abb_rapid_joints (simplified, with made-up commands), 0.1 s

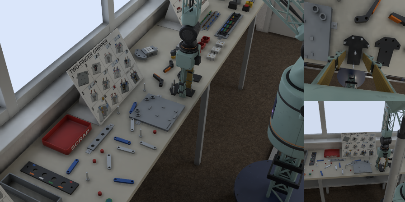R joints -5 47 133 -5 0 8, 579 45 824, 0 0 -100, 3 -100 0, 74. Torso joints 192. Base. Camera -1 1554 2105, 35 -68 -65, -89 -46 0
MoveAbsJ [-4.7,46.9,133.0,-5.1,0.1,8.1], v10, fine, tool0;
g_MoveTo 74.1;
Set_torso [192.4];
Set_base [0.0,0.0,0.0];

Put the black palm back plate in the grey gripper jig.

MoveAbsJ [-4.6,46.8,133.0,-4.9,0.3,7.8], v10, fine, tool0;
g_MoveTo 74.0;
Set_base [0.0,-0.1,0.0];
